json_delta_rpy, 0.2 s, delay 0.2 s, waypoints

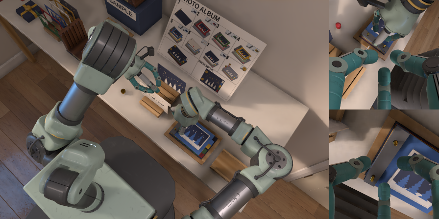R 431 16 872, 4 13 -99, 1 -99 -13, 40, tips 0 -28 147, 24 14 146, -25 14 147. L 408 139 1035, 17 -73 -67, -38 -67 63, 19, tips 0 18 147, 15 -9 147, -15 -9 147. Base. Camera 84 -161 1802, 33 26 -91, 65 -76 2

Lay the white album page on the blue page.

{"right": {"position": {"x": 0.9, "y": -7.2, "z": 22.0}, "rotation": {"roll": 6.9, "pitch": -10.1, "yaw": 10.4}, "grip": 0.22, "thumb": {"thumb_x": 0.0, "thumb_y": 5.0, "thumb_z": -1.3}, "index": {"index_x": -5.1, "index_y": -3.6, "index_z": -1.7}, "middle": {"middle_x": 6.1, "middle_y": -3.9, "middle_z": -1.8}}, "left": {"position": {"x": -0.2, "y": -0.4, "z": 0.6}, "rotation": {"roll": 0.0, "pitch": 0.4, "yaw": 0.2}, "thumb": {"thumb_x": 0.0, "thumb_y": 0.1, "thumb_z": 0.0}, "index": {"index_x": 0.3, "index_y": -0.3, "index_z": 0.1}, "middle": {"middle_x": -0.2, "middle_y": -0.3, "middle_z": 0.1}}}
